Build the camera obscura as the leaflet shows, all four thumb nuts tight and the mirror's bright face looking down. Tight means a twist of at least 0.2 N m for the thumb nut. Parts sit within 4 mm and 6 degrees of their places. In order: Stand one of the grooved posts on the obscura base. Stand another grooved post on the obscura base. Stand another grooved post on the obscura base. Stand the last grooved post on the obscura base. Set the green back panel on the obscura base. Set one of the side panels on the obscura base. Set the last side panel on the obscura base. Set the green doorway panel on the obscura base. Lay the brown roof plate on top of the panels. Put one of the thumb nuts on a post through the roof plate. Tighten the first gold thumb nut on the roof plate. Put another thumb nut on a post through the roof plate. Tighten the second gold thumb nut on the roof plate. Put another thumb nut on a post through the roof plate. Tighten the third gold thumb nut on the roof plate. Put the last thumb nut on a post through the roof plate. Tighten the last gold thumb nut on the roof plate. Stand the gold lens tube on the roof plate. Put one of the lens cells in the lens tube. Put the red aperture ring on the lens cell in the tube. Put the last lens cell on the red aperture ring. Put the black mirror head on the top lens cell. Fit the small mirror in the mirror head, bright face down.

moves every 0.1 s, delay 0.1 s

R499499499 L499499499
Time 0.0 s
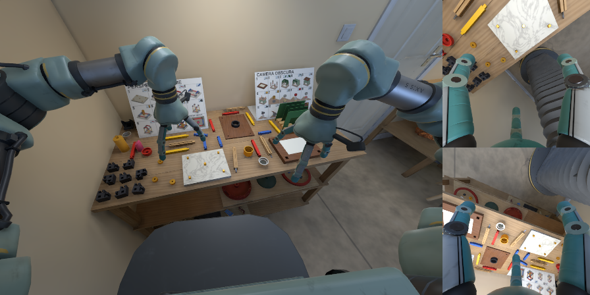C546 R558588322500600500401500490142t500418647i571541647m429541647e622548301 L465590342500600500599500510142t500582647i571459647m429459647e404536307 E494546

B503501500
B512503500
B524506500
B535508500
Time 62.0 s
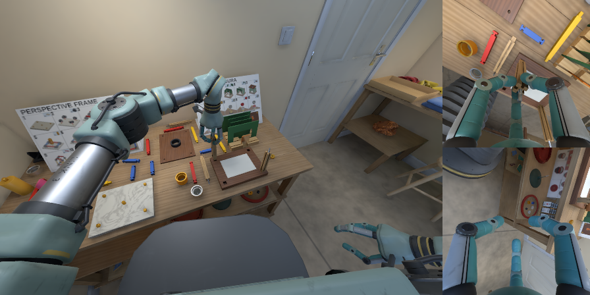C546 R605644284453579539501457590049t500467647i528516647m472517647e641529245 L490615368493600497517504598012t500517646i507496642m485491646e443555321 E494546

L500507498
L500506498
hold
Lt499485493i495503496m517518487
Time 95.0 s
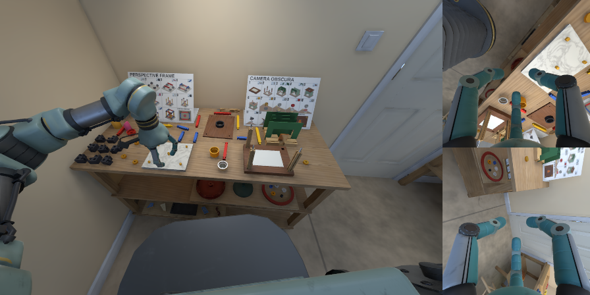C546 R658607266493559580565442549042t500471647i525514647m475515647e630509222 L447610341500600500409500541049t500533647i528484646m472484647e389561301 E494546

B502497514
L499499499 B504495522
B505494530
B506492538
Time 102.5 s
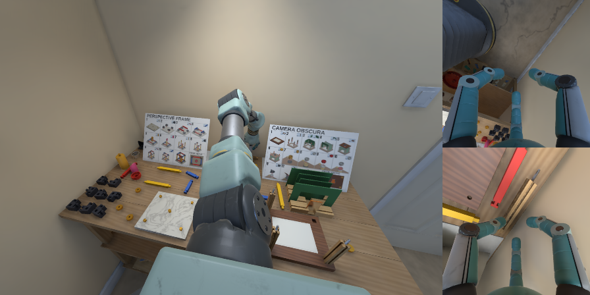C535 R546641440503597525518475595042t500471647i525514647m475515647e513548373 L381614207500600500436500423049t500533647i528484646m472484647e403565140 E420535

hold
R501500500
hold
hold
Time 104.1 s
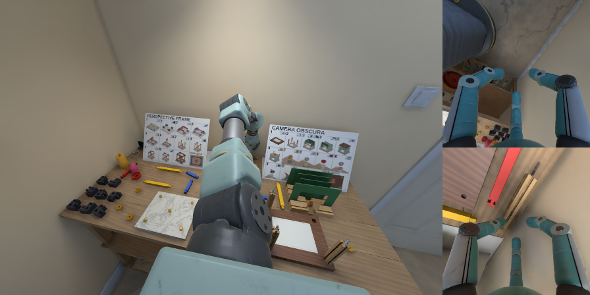C535 R547642442505597523520476595042t500471647i525514647m475515647e514552374 L381614207500600500436500423049t500533647i528484646m472484647e403565141 E420535

R504525500
R502522499
R501517499
R501510499
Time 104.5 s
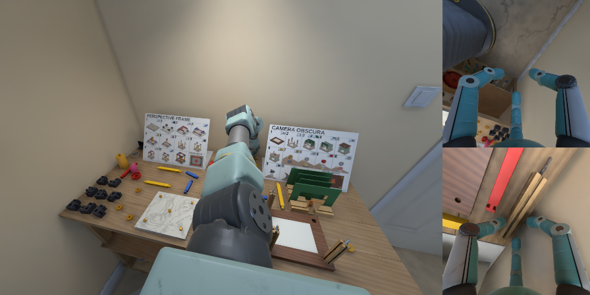C535 R548651442504598519521481596042t500471647i525514647m475515647e520561373 L381614207500600500436500423049t500533647i528484646m472484647e403565140 E420535

R501505499500500500500
hold
hold
hold
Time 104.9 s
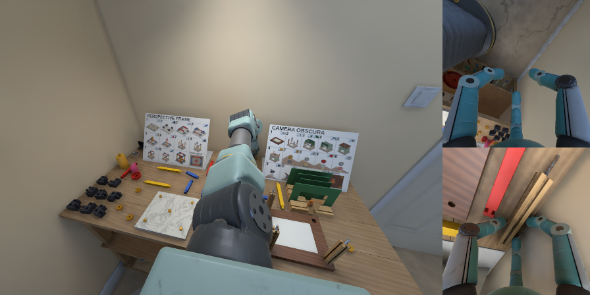C535 R548654442504598519521481596042t500471646i525514647m475515647e522564373 L381614207500600500436500423049t500533647i528484646m472484647e403565141 E420535

Rt500504500i496498500m504498500
Rt500511500i490494500m510494500
Rt500505499i493496498m507496498
Rt500512496i485491493m516491493
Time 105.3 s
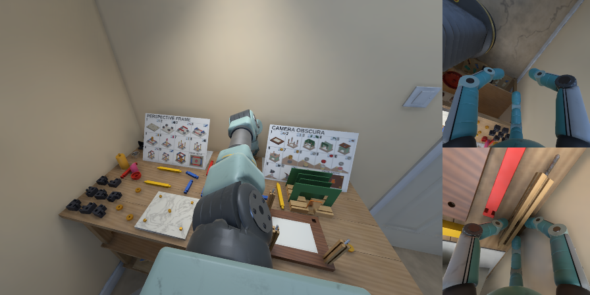C535 R548654442504598519521481596030t500477647i520511647m480512647e522564373 L381614207500600500436500423049t500533647i528484646m472484647e403565141 E420535

Rt500517491i479488487m521487487
Rt500519491i481488489
Rt500521490i489489493m511488493
Ri495488496m505488496
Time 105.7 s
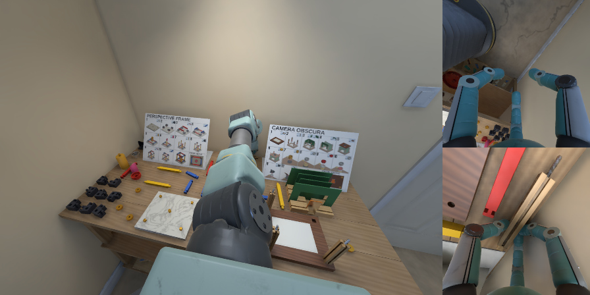C535 R548654442504598519521481596013t500479646i506509641m493509641e522564373 L381614207500600500436500423049t500533647i528484646m472484647e403565141 E420535

R501497498t500520490m505487495
R501494498t500519491i496486495
R501490498m504486494
R500481499i489489491m511489491
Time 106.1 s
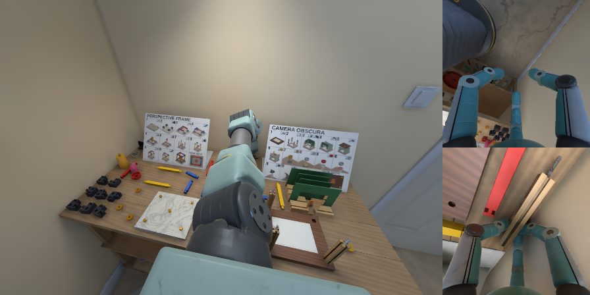C535 R548654442504598519521481596013t500479646i507509642m493509642e522564373 L381614207500600500436500423049t500533647i528484646m472484647e403565141 E420535

R500473499
R500467499
R501467499
R501476499
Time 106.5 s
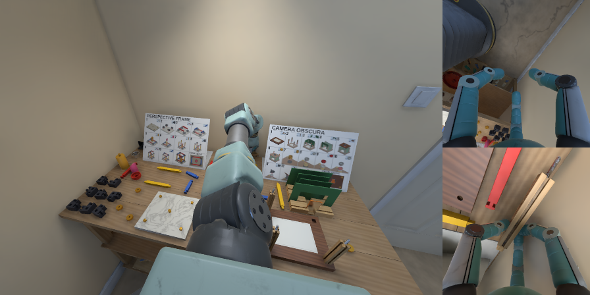C535 R548646442504598519521481596012t500479646i506509642m494509642e519559374 L381614207500600500436500423049t500533647i528484646m472484647e403565141 E420535

R501486499
hold
hold
hold
R499493494
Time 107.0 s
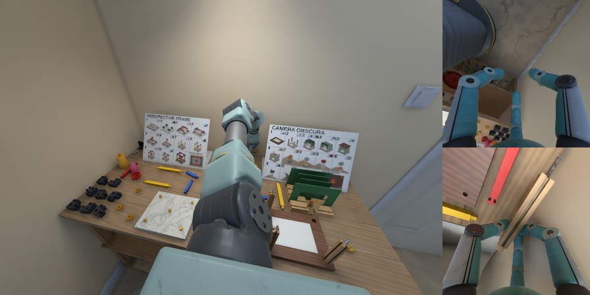C535 R548642443504598519521481596012t500479646i506509642m494509642e517555374 L381614207500600500436500423049t500533647i528484646m472484647e403565141 E420535

R497487489
R494478483500501501500
R492472477500502502500
R491466471499504504500
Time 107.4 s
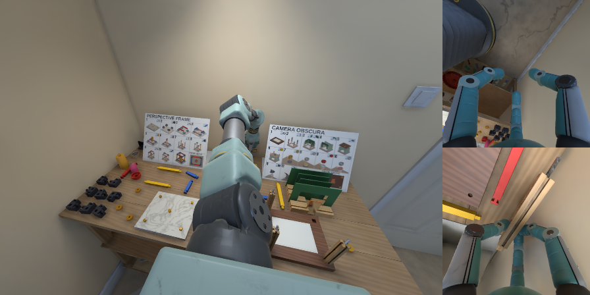C535 R547640441504598519521481596012t500479646i506509642m494509642e513551374 L381614207500600500436500423049t500533647i528484646m472484647e403565140 E420535

R491462466499505505500
R491460462498508508500
R491460459498510510500
R492462456496512512500
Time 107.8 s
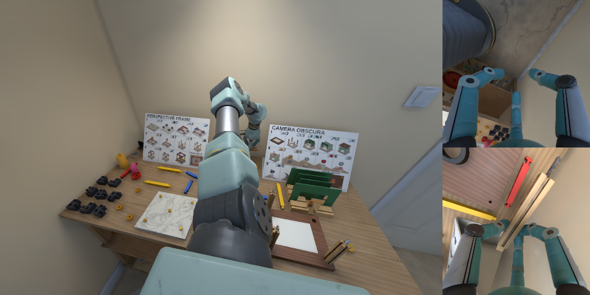C535 R544630432501598518526482595012t500479646i506509642m494509642e506536371 L381614207500600500436500423049t500533647i528484646m472484647e404565141 E420535

R492465454496514514500
R494467451494517516500
R494469448492520518500
R495473443489525519500
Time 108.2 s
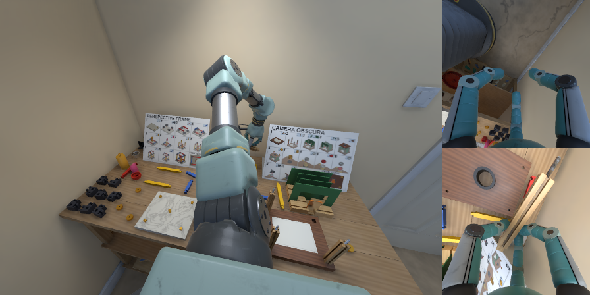C535 R540617416488598516543491590012t500479646i506509642m494509642e504523366 L381614207500600500436500423049t500533647i528484646m472484647e403565141 E420535

R495479441487528518500
R496488447487527514500
R496496458489523509500
R497500474492515505500
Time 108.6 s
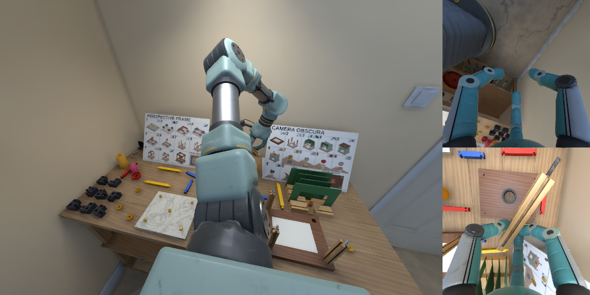C535 R538609398473596510566511574012t500479646i506509642m494509642e505514362 L381614207500600500436500423049t500533647i528484646m472484647e403565141 E420535

hold
hold
hold
hold
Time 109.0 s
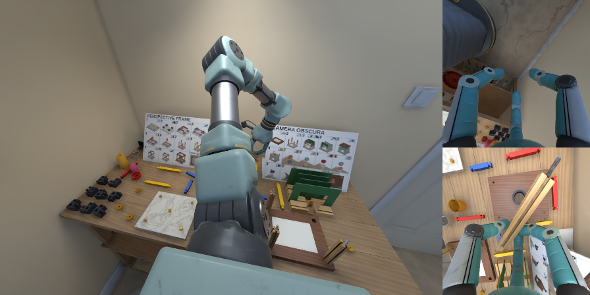C535 R537610392470595507575519563012t500479646i506509642m494509642e504514362 L381614207500600500436500423049t500533647i528484646m472484647e403565141 E420535

hold
hold
B497500497
B488500486
B475501470
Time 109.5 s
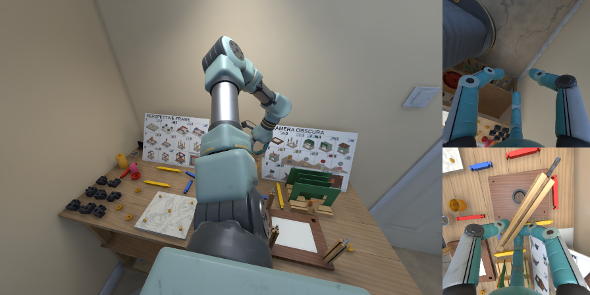C535 R537610392470595507575519563012t500479646i506509642m494509642e504514362 L381614207500600500436500423049t500533647i528484646m472484647e404565141 E420535

B461503454
B449504441
B441505431
B436505425
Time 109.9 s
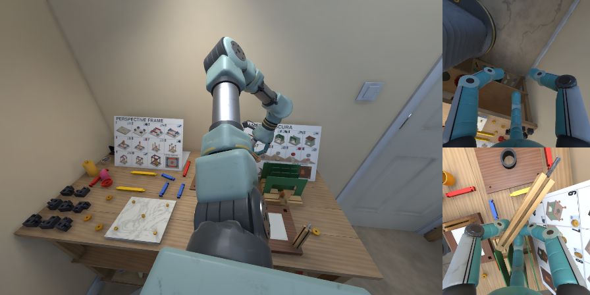C535 R539610392470595507575519563012t500479646i506509642m494509642e500514362 L382613207500600500436500423049t500533647i528484646m472484647e404565138 E420535

B435506423
B436506426
B442505431
B450504441
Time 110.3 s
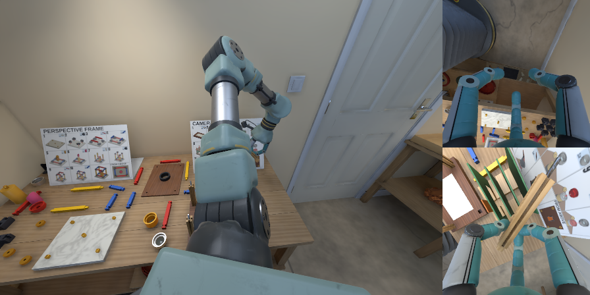C535 R537610392469595507575520563012t500479646i506509642m494509642e503514361 L381613207500600500436500423049t500533647i528484646m472484647e403565140 E420535

B461503453
R498499499 B473501469
B487500485
hold
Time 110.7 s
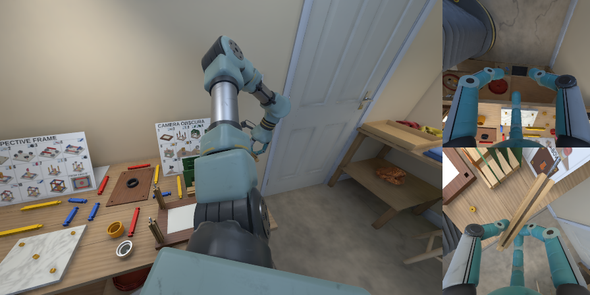C535 R536610392469595507575520564012t500479646i506509642m494509642e500514362 L380613207500600500436500423049t500533647i528484646m472484647e401565141 E420535

hold
hold
hold
hold
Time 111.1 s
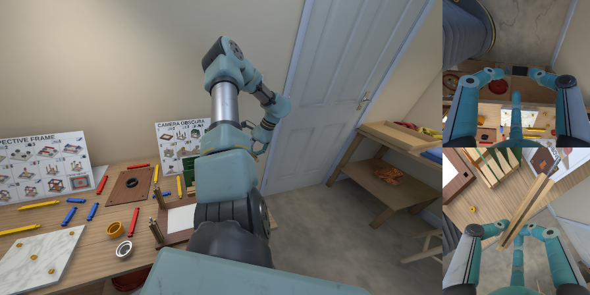C535 R537610392470595507575519563012t500479646i506509642m494509642e505514362 L381614207500600500436500423049t500533647i528484646m472484647e404565141 E420535

hold
hold
hold
R496503490499504498500
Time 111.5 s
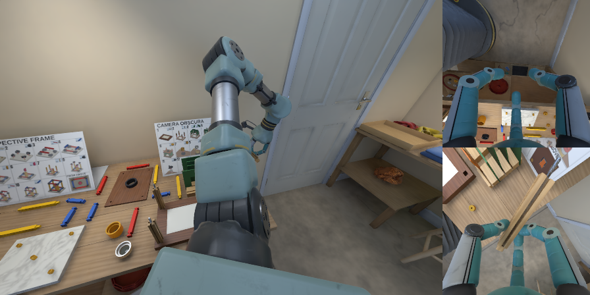C535 R537610392470595507575519563012t500479646i506509642m494509642e504514362 L381613207500600500436500423049t500533647i528484646m472484647e403565141 E420535

R493511481497508495500
R489526470496514493500
R485539462495517492500
R484550456494519493500
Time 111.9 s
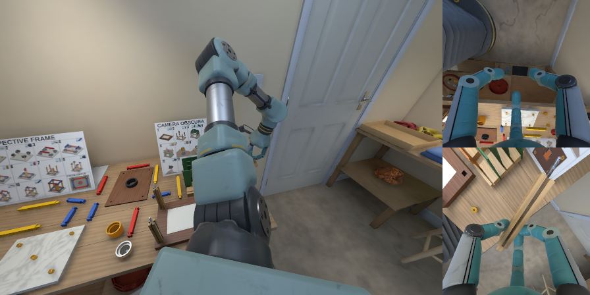C535 R535615386475597507581517556012t500479646i506509642m494509642e499515362 L381614207500600500436500423049t500533647i528484646m472484647e403565141 E420535

R485554453494519494500
R487555451494518496500
R488552452495516498500
R490543458496512500500
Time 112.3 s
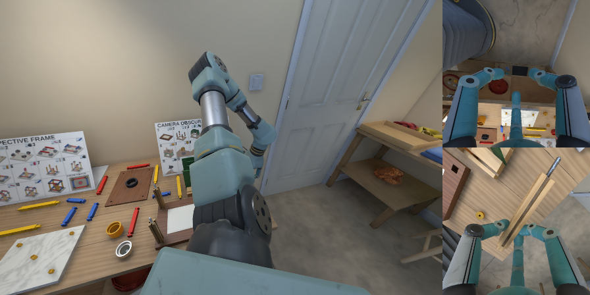C535 R530633372483598505592515536012t500479646i506509642m494509642e494522365 L381614207500600500436500423049t500533647i528484646m472484647e404565141 E420535

R492531466497507500500
R496518478
R498509487499502500500
R500503494500501500500
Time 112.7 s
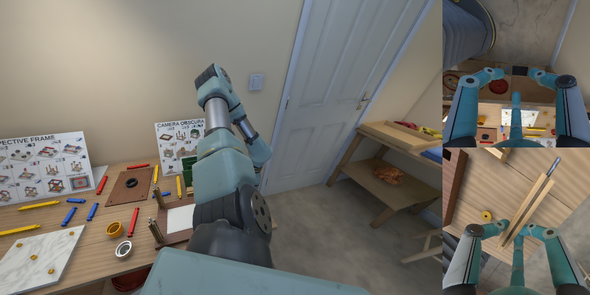C535 R527643361483599503595515528012t500479646i506509642m494509642e496529369 L381614207500600500436500423049t500533647i528484646m472484647e403565141 E420535

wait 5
R501499499
hold
hold
hold
R501504500
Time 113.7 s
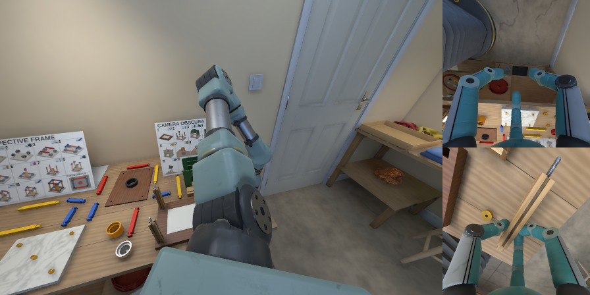C535 R527644361483599503595515527012t500479646i506509642m494509642e497530369 L381614207500600500436500423049t500533647i528484646m472484647e403565141 E420535

R501509500
R502518499
R502523499501500500500
R502524498
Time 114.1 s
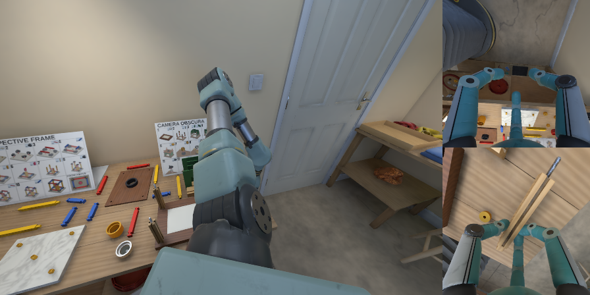C535 R527646361483599503595515527012t500479646i506509642m494509642e498532370 L381614207500600500436500423049t500533647i528484646m472484647e403565141 E420535

R501520498
R500513498
R500508498t500514494i492492494m508492494
Rt500505498i497497498m503497498
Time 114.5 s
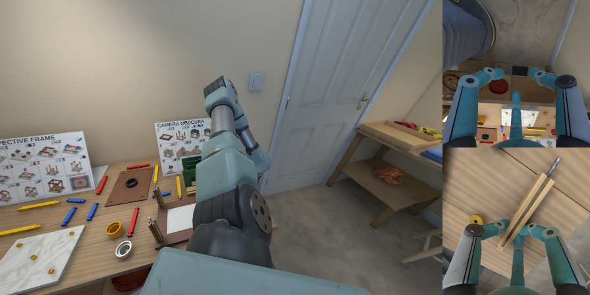C535 R527654360483598504595515527012t500479646i506509642m494509642e502538372 L381614207500600500436500423049t500533647i528484646m472484647e403565141 E420535

Rt500499500i501500500m499500500
Rt500498500i502501500m498501500
Rt500497500i503502500m497502500
Rt500497499i504502500m496502500
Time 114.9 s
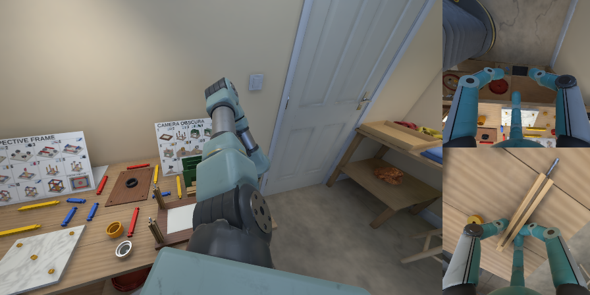C535 R527655361483599504595515527015t500477646i507510642m493510642e503538372 L381614207500600500436500423049t500533647i528484646m472484647e403565141 E420535

Rt500493500i513504503m488504503
Rt500496500i513504504m487504504
Ri512503504m488503504
Ri507501502m491502503
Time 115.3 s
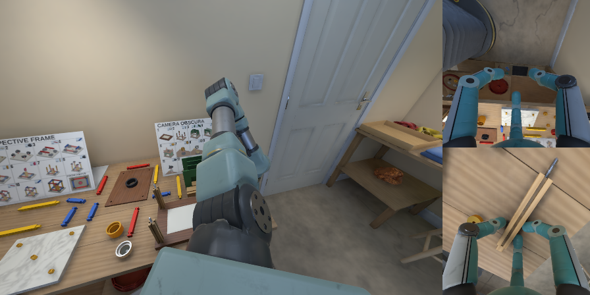C535 R527655361483599504595515527031t500470646i517513644m484513644e503538372 L381614207500600500436500423049t500533647i528484646m472484647e403565141 E420535

R501498498i504500501m491502503
R501494498m490503503
R501488498m489503503
R500478499i501500500m490503502
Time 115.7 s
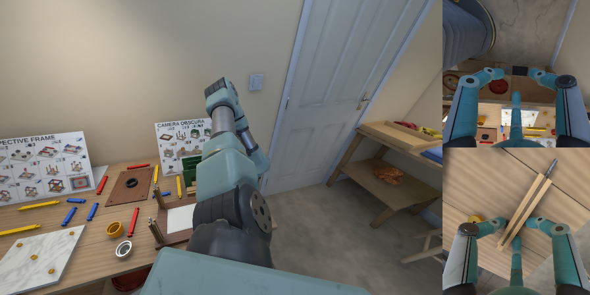C535 R527655361483599504595515527039t500470646i524514646m479513645e502538372 L381614207500600500436500423049t500533647i528484646m472484647e403565141 E420535

R499470502501500498500m498501500
R493464511502500491500m503499499
R488466520502501483500
R489479524499501484500
